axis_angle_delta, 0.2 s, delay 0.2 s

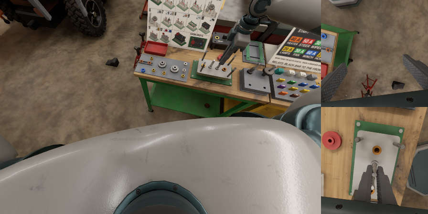R 488 -420 97, 0 0 -100, -91 40 0, 11. L 657 267 294, 0 0 -100, 0 100 0, 128. Head -10 69. Camera 110 -11 553, 35 -6 -93, -17 -98 0

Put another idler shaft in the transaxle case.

right position: 0.1 -0.2 -1.8; gripper: 0.0
left position: 0.0 0.0 0.0; rotation: -0.57 -0.82 0.06 0.1
